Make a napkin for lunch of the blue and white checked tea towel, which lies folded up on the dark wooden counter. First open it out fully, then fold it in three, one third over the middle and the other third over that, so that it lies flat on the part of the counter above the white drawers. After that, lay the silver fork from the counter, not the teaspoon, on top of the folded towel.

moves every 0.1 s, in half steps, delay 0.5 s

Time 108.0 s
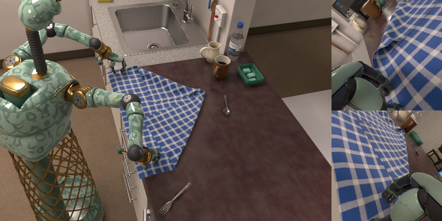C546 R500788453501600500563499577038t513513605i518564605m503564605e479737485 L455792594501600501406501467024t512480605i518444606m504444606e378736596

R506490600502502501500e481466583 Lt499498500m499499500
R503492598502504501500e482480586
R498498598502504501500m500501500e477488586
R490504595502510501500 Lt500499500
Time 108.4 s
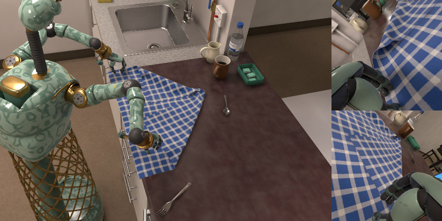C546 R501780469501600500565500576024t513523604i518558605m504560605e478726500 L455792595501600501406501467022t512479604i518444606m504444605e378736596

R481510595503516499500
R473516590503518499500
R470518582502518501500
R475516566502516501500 Lm501500500
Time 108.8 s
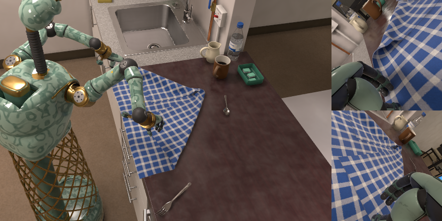C546 R503779491500600500567500574028t512519604i518560606m503560606e473720520 L455792595501600501406501467022t512478604i518444606m503443605e378736596

R480512548503512499500
R488508525502508501500
R496502507500502500500 Li500500499
hold
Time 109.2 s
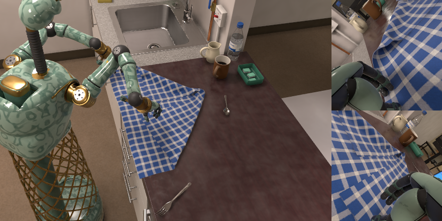C546 R498782511500600500576500565029t512519604i518560606m503560605e462721540 L455792595501600501406501467022t512478604i518444606m503443605e378736596

hold
Lt501500500
R496502500 Li500500501
R494514499501502498500 Lm499500500
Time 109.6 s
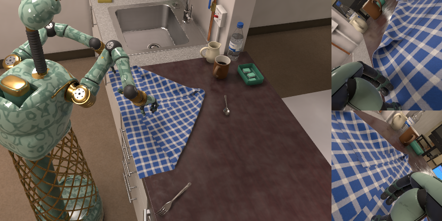C546 R495784518500600500580500560029t512519604i518560606m503560605e457723546 L455792595501600501406501467021t512478604i518444605m504443605e378736596

R493526496
R494528494503502499500
R495526497503502499500
R496522500
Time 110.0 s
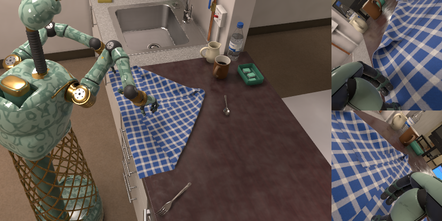C546 R495784518500600500580500560029t512519604i518560606m503560605e457723546 L455792595501600501406501467022t512478604i518443605m504443605e378736596

R496518500
R497510498 Li500499500
Rt501500500 Lm501500500
Lt501501500
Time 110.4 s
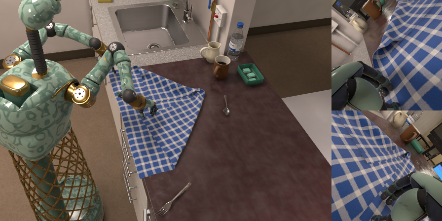C546 R495790518501600502581498559029t512519604i518560606m503560605e460725546 L455792595501600501406502467021t512478604i518444606m503443605e378736596

hold
L498502499
Rt501499501i500499500
Rt501502501i500495500m500496500 Lm499500500
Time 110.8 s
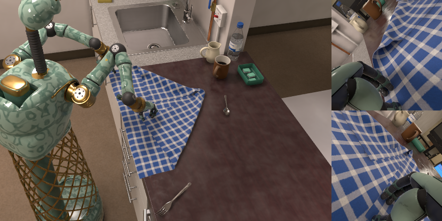C546 R495792518501600502581498559029t512519604i518561606m503560605e461726545 L455792595502600501406502467021t513477604i518443605m503443605e378736596

Rt501504500i500493500m500495500
Rt500506500m500495500
Rt500506500i500493500m500495500 Li500500499
Ri500492500m500495500
Rt500506500m500495500 Lt500501501
Rt500507500i500490499m500494500 Li500500501
Rt500508499i500496499m500494500 Lt500502501m501500500
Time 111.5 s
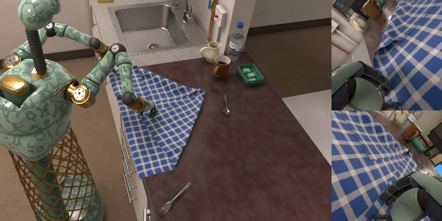C546 R495792518501600501581498559024t512520605i518556606m504557605e461726545 L455792595502600501406502467022t513478604i518443605m503443605e378736596

Rt500504499m500494500
Rm500494500
Rm500494500 Lt499502500
Rm500494500
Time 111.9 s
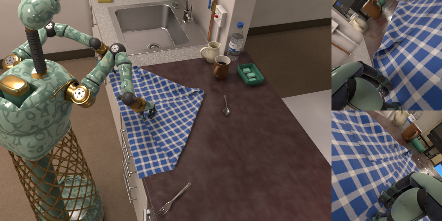C546 R495792518501600501581498559016t512523605i518552607m504551606e461726545 L455792595501600501406502467021t513478604i518443605m503443605e378736596

Rt501505499i500495499m500497499 Lt499502500
Rt502518495i499487496m500495497
Rt503531487i498479491m501491494 Lt499502500
Rt505539478i498474485m501488492
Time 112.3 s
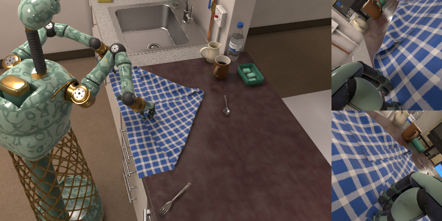C546 R495792518501600502581498559011t512524605i518551607m504544606e461726545 L455792595501600501406502467021t513477605i518443606m504443605e378736596

Rt504529482i498481488 Li500500499
hold
Rt505525484m500491495
Rt506525484i498481489
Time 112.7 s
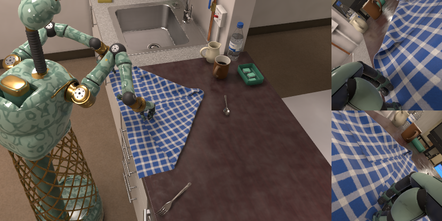C546 R495792518501600501581498559000t513531604i518544605m503540605e461726545 L455792595501600501406502467022t513478605i518444606m504443605e378736596

Rm501490495
Rt506526484 Lt500501500
Ri498480488 L497500498
Rm501490494
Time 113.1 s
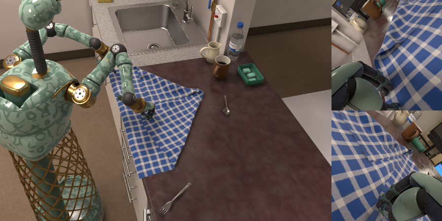C546 R495792518501600502581498559000t512539601i518540604m504538603e461726545 L455792595501600501406501467022t512478604i518444605m504443605e378736596

Rt506526483i498480488 Li500500501
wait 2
R499496497
R508478493501502498500i498480488 Lt500500501
R520458488502504497500
R526448487503506495500m501489494
R526448487501506494500
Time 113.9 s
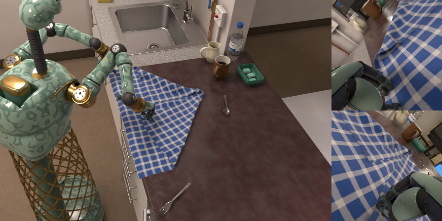C546 R495792518501600502581498559000t512540601i518539604m504537603e461726545 L455792595501600501406502467022t512479604i518444606m504443605e378736596

R517466491t506527483m501492494 Lt501500500
Rt504521488i499485492m500495496
Rt502514492i500490496m500498498
Rt501506496i501495499m499499500
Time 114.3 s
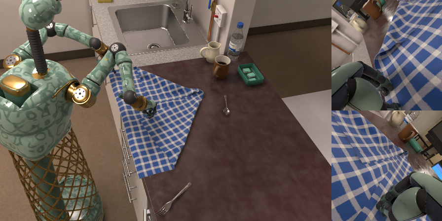C546 R498786516502600503582497557000t512540601i517538604m504537604e460722543 L455792595501600501406502467022t512478605i518444606m504443605e378736596

Rt500502497i503496499m497501501 Lt501500499
Rt500496499i505500501m498508503
Rt499483501i502515503m498519503
Rt499475502i501525503m498526504
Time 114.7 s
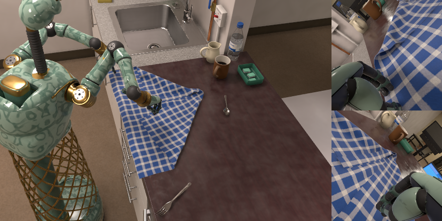C546 R502780515504600503583495555000t512539602i517540604m505538604e459721543 L455792595501600501406502467022t512478605i518444606m504443605e378736596

Ri501522502m499519501
Rt500487501i500512499m501512499
Rt501495501i499509498m502504498 Lt499500500
Rt501499501 Li500499499
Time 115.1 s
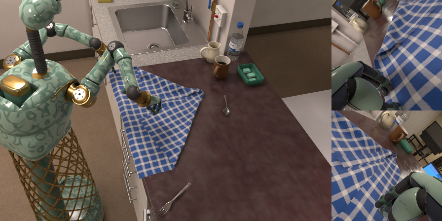C546 R502780515504600503583495555000t512536601i519541605m502541605e459721543 L455792595501600501406502467022t513478604i518444606m504443605e378736596

Ri499504499
Ri499500499
R494500499500498500500
R481510501500492500500t501501500
